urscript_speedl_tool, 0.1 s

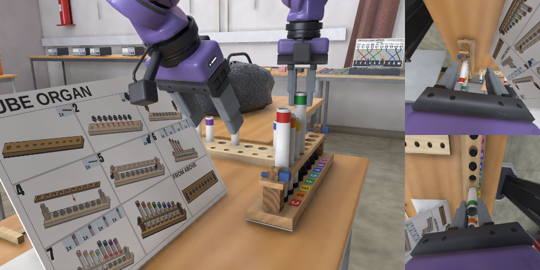R 201 126 711, 0 100 -1, 95 -1 -30, 24. L 15 114 498, 37 82 44, -77 0 64, 62. Base. Camera 330, -1 27 96, 100 2 0

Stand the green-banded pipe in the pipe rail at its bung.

speedl(in_tool([0.007, -0.002, 0.013, 0.00, 0.00, 0.00]), a=5) # right
rq_move(255) # right
speedl(in_tool([0.000, 0.000, 0.000, 0.00, 0.00, 0.00]), a=5) # left
rq_move(88) # left
set_base([0.000, 0.000, 0.00])
